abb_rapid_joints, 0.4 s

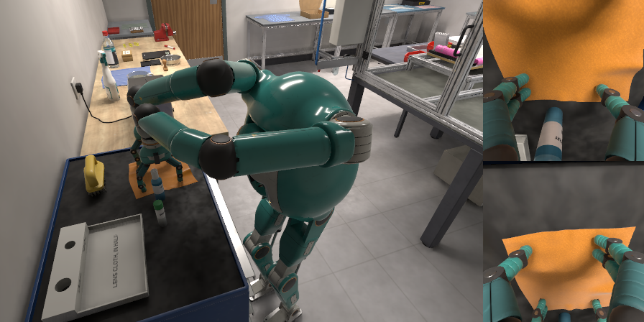R joints 138 -14 142 117 76 68 -53, 398 -266 16, -1 0 -100, -98 20 1, 91, tips 0 -56 145, 12 52 146, -12 52 147. L joints 106 14 -77 75 -84 87 -110, 420 -126 16, 1 -1 -100, -98 20 -1, 99, tips 0 58 146, 12 -58 147, -12 -58 147. Torso joints 480. Base. Camera 564 608 619, -42 -69 -60, -85 52 -1
T_ROB_R: MoveAbsJ [138.0,-14.3,141.7,116.9,76.3,68.5,-52.8], vmax, fine, tool0;
T_ROB_R: g_MoveTo 90.5;
T_ROB_R: Set_thumb [0.0,-55.7,144.8];
T_ROB_R: Set_index [11.5,52.2,146.5];
T_ROB_R: Set_middle [-11.5,51.7,146.6];
T_ROB_L: MoveAbsJ [105.5,14.4,-77.2,74.9,-84.3,86.5,-109.6], vmax, fine, tool0;
T_ROB_L: g_MoveTo 98.7;
T_ROB_L: Set_thumb [0.0,58.0,145.7];
T_ROB_L: Set_index [11.5,-58.0,147.1];
T_ROB_L: Set_middle [-11.5,-57.5,146.8];
Set_torso [479.9];
Set_base [0.0,0.0,0.0];

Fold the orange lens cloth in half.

T_ROB_R: MoveAbsJ [138.1,-14.3,141.7,117.1,76.5,68.4,-52.9], vmax, fine, tool0;
T_ROB_R: g_MoveTo 93.9;
T_ROB_R: Set_thumb [0.0,-54.9,145.4];
T_ROB_R: Set_index [11.5,57.0,146.5];
T_ROB_R: Set_middle [-11.5,56.3,146.6];
T_ROB_L: MoveAbsJ [105.5,14.3,-77.3,75.1,-84.5,86.4,-109.5], vmax, fine, tool0;
T_ROB_L: g_MoveTo 108.8;
T_ROB_L: Set_thumb [0.0,64.6,144.6];
T_ROB_L: Set_index [11.5,-61.6,146.0];
T_ROB_L: Set_middle [-11.5,-63.0,145.8];
Set_base [0.1,0.0,0.0];
